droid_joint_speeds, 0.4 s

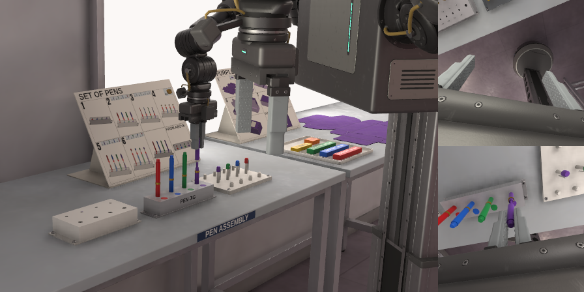R joints 68 90 -98 124 -64 -17 -4, 264 -515 1017, 0 0 -100, -83 -56 0, 11. L joints -31 134 26 119 -60 25 148, 435 413 1271, 0 0 -100, 0 -100 0, 110. Torso joints 937. Base. Camera 730 1197 1465, -29 -93 -25, -96 29 3

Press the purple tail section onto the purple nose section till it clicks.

[-0.04, -0.03, -0.03, -0.03, 0.06, -0.05, -0.02, 1.00, 0.00, 0.01, 0.00, 0.00, 0.00, 0.00, 0.01, 0.00, 0.000, 0.000, 0.000, 0.000]
